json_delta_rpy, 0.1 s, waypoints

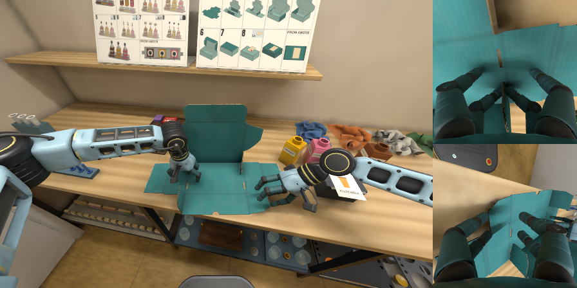R 365 -166 47, -1 62 -79, 0 79 62, 47, tips 19 -33 131, 19 30 130, -19 30 130, -19 -31 130. L 468 112 19, 12 -2 -99, 14 99 0, 77, tips 19 49 131, 19 -44 131, -19 -7 130, -19 8 130. Base. Head 0 43. Camera 132 -2 497, 73 0 -68, 0 -100 0

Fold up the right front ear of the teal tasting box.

{"right": {"position": {"x": 1.5, "y": -2.1, "z": -7.0}, "rotation": {"roll": -0.6, "pitch": 0.0, "yaw": -0.4}, "grip": 0.52, "thumb": {"thumb_x": 0.0, "thumb_y": -3.8, "thumb_z": 0.5}, "index": {"index_x": 0.0, "index_y": 6.2, "index_z": 1.0}, "middle": {"middle_x": 0.0, "middle_y": 6.4, "middle_z": 0.9}, "ring": {"ring_x": 0.0, "ring_y": -5.6, "ring_z": 0.8}}, "left": {"position": {"x": 0.3, "y": 1.7, "z": -14.4}, "rotation": {"roll": 0.3, "pitch": 0.1, "yaw": 0.0}, "thumb": {"thumb_x": 0.2, "thumb_y": 0.1, "thumb_z": 1.3}, "index": {"index_x": 0.0, "index_y": -1.5, "index_z": 0.7}, "middle": {"middle_x": 0.0, "middle_y": 8.1, "middle_z": -3.3}, "ring": {"ring_x": 0.0, "ring_y": -9.5, "ring_z": -3.0}}, "base": {"forward": 0.0, "left": -0.4, "turn_left": -0.1}, "head": {"pan": -1.0, "tilt": 0.1}}
